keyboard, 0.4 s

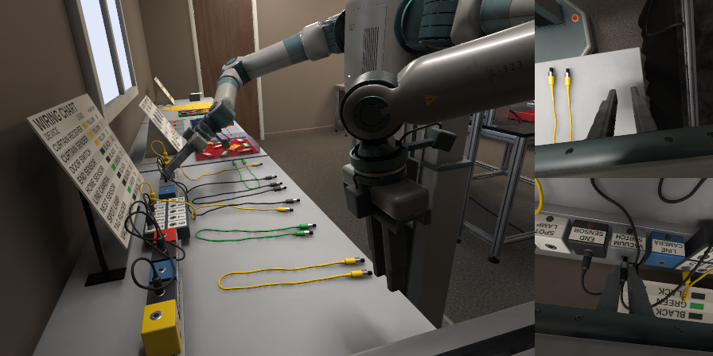R -348 345 996, -74 64 -20, 26 0 -97, 14. L 165 320 400, 16 99 5, 26 0 -96, 24. Base. Camera 447, -2 36 93, 100 6 0

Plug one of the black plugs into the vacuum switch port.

R> f8 x14
